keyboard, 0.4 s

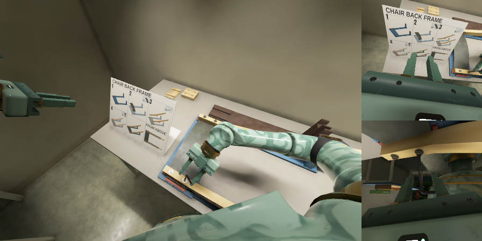R 25 484 141, -58 67 -47, 75 21 -63, 44. L -354 244 293, 41 65 64, 83 2 -56, 24. Base. Head -14 49. Camera 607, 0 75 66, 100 0 0

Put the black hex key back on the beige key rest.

R> d1 f2 w3 k12 e15 j4
